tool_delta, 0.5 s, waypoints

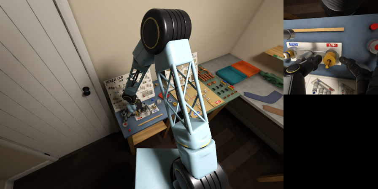R -35 842 498, 16 98 7, -91 18 -38, 49, tips 0 -37 176, 30 124 157, 0 35 178, -30 125 157. Base. Camera 907, 0 77 64, 100 0 0

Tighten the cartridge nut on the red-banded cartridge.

R501499500497488434499t500500500i500500500m500501500r500501500
